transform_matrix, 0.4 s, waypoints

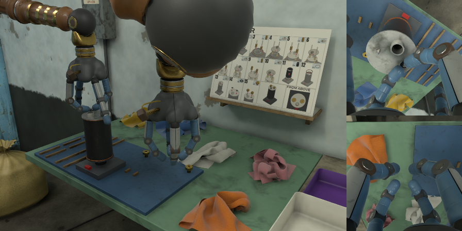R 511 -325 169, 0 0 -100, 71 70 0, 30, tips 0 -25 179, 24 0 178, 0 25 178, -25 0 178. L 520 27 219, 0 0 -100, -97 26 0, 9, tips 0 13 163, 126 0 173, 0 -15 163, -116 0 177. Base. Camera -64 -776 540, 74 58 -33, 61 -79 0
right matrix: -0.704 0.711 0.001 0.511 0.711 0.704 0.001 -0.325 0.000 0.001 -1.000 0.169; gripper: 0.030; thumb: 0.000 -0.025 0.179; index: 0.024 0.000 0.178; middle: 0.000 0.025 0.178; ring: -0.025 0.000 0.178
left matrix: -0.261 -0.965 -0.002 0.520 -0.965 0.261 -0.001 0.027 0.002 0.001 -1.000 0.219; gripper: 0.009; thumb: 0.000 0.013 0.163; index: 0.126 0.000 0.173; middle: 0.000 -0.015 0.163; ring: -0.116 0.000 0.177
base: 0.000 0.000 0.000

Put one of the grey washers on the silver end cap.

right matrix: -0.704 0.711 0.001 0.511 0.711 0.704 0.000 -0.325 0.000 0.001 -1.000 0.170; gripper: 0.029; thumb: 0.000 -0.024 0.179; index: 0.025 0.000 0.178; middle: -0.001 0.024 0.178; ring: -0.025 -0.001 0.178
left matrix: -0.261 -0.965 -0.006 0.520 -0.965 0.261 0.000 0.027 0.002 0.006 -1.000 0.213; gripper: 0.000; thumb: 0.000 0.008 0.159; index: 0.129 0.000 0.171; middle: 0.000 -0.006 0.156
base: 0.000 0.000 0.001
